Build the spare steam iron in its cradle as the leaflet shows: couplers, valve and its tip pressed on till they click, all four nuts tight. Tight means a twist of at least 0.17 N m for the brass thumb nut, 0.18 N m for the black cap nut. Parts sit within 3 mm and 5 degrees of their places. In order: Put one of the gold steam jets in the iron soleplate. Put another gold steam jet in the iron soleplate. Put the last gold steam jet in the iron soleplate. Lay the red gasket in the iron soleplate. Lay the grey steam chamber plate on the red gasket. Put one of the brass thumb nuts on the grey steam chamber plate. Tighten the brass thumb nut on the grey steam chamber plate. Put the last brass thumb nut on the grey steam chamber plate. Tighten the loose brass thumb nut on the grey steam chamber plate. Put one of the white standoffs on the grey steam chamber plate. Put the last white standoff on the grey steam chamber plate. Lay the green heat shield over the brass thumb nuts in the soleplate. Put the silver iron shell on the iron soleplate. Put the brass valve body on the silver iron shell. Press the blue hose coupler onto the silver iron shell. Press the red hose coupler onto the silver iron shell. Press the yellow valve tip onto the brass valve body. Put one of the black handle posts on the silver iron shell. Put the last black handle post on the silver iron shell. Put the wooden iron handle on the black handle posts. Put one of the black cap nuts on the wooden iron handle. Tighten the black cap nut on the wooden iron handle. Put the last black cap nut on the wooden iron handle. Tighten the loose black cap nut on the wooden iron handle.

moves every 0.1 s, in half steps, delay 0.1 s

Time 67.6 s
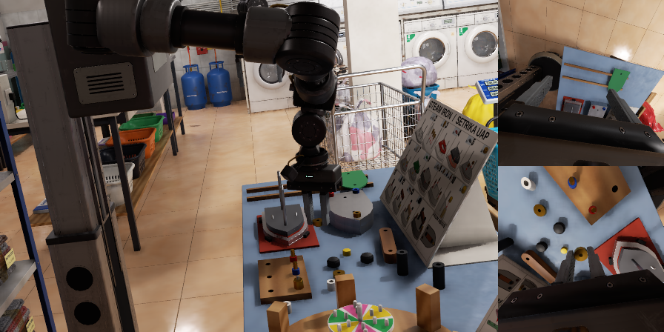C516 R521617550500600500411500545024e520514498 L499559684499600500600501502103e466474731

R503492603500468500500e511492603
R500498613500466500500e505498611
R482500612501464498500e498504612
R464500608501464498500e492504606
R451504594501466498500
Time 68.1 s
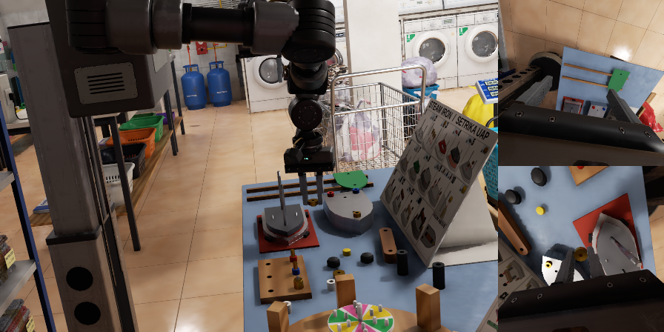C516 R520615575500600500402500518024e523512522 L499559684499600500600501502103e466474731

R451512580500470500500
R463528557500478500500
R477542535500486500500
R488542514
R495532506
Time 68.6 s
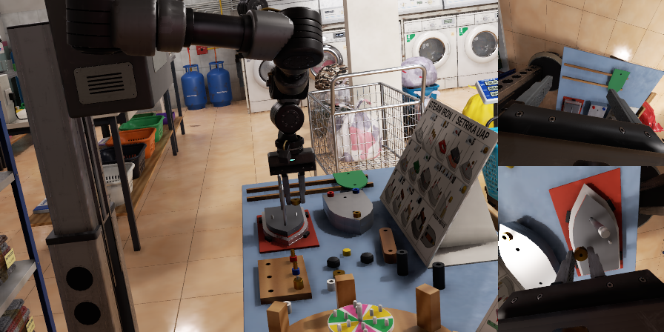C516 R512622591500600499400500499024e519517541 L499559684499600500600501502103e466474731

R500516500
hold
hold
hold
R500502500500500500490
